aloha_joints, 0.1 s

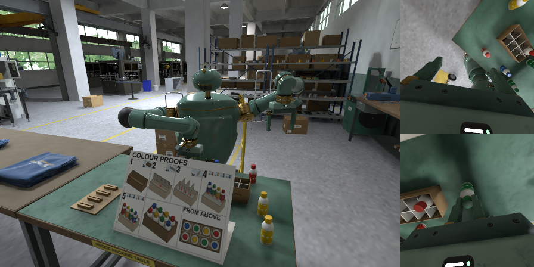R joints 116 41 -103 119 -111 98 -104, 428 -151 964, 0 1 -100, -49 -87 0, 22. L joints 150 51 -115 103 164 -121 89, 447 274 1147, 0 0 -100, 0 -100 0, 110. Torso joints 266. Base. Camera 1319 -252 1432, -94 16 -31, 17 99 -1
[2.613, 0.885, -2.010, 1.796, 2.855, -2.117, 1.558, 1.00, 2.029, 0.711, -1.791, 2.081, -1.935, 1.719, -1.821, 0.20, 0.266, 0.000, 0.000, 0.000]

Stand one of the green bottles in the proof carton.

[2.613, 0.886, -2.010, 1.797, 2.855, -2.117, 1.558, 1.00, 2.093, 0.709, -1.764, 2.059, -1.883, 1.778, -1.869, 0.15, 0.266, 0.000, 0.000, 0.000]
